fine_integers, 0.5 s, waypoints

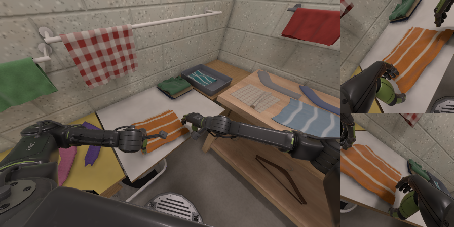R 476 -2 51, 11 16 -98, 70 68 19, 58, tips 15 11 124, 21 83 125, 4 83 125, -12 83 122, -28 86 110. L 327 192 56, -10 -4 -99, -91 -40 10, 55, tips 15 -12 124, 21 -82 125, 4 -82 126, -12 -83 122, -27 -85 109. Base. Head 12 48. Camera 100 17 576, 65 14 -74, 21 -98 0
47635,-202,5130,11976,28434,2933,5752,1451,1068,12423,2091,8319,12527,430,8320,12502,-1235,8350,12171,-2798,8586,10958,32719,19221,5567,25632,-16654,-954,5485,1495,-1211,12449,2114,-8185,12533,386,-8206,12556,-1245,-8266,12160,-2750,-8498,10943,0,0,0,2102,8368

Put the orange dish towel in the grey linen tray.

48172,415,11639,13784,27840,2079,5929,1462,1067,12423,2088,8425,12527,433,8440,12504,-1233,8465,12171,-2794,8677,10961,35992,20622,11966,22665,-19879,-1761,6003,1503,-971,12445,2113,-8468,12534,389,-8411,12551,-1250,-8454,12157,-2715,-8653,10933,10,15,-3,2096,8365
